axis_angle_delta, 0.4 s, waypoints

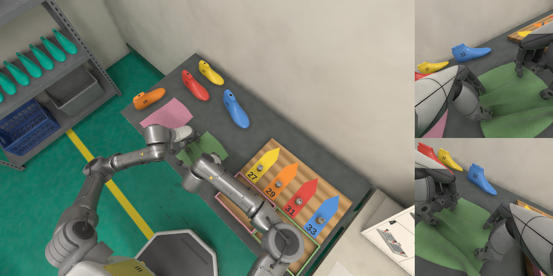R 568 157 16, 2 23 -97, 99 -11 0, 33, tips 13 17 134, 16 84 135, 7 47 80, -11 44 72. L 593 271 17, -1 -23 -97, -99 11 -2, 27, tips 14 -21 134, 17 -80 135, 7 -47 80, -11 -44 72. Base. Camera 386 -86 978, 26 31 -91, 65 -76 -7

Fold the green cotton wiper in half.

right position: 0.4 0.0 -0.5; rotation: -0.09 -0.99 0.05 1.0; gripper: 0.0; thumb: 0.2 2.6 -0.5; index: 0.2 -2.4 -0.5; middle: 0.0 0.0 -0.4; ring: 0.0 0.0 -0.3
left position: 0.3 0.0 -0.5; rotation: -0.10 -0.99 0.00 0.5; gripper: 0.2; thumb: 0.1 -1.8 -0.3; index: 0.1 1.8 -0.3; middle: 0.0 0.0 -0.4; ring: 0.0 0.0 -0.3
base: 0.0 0.0 0.0
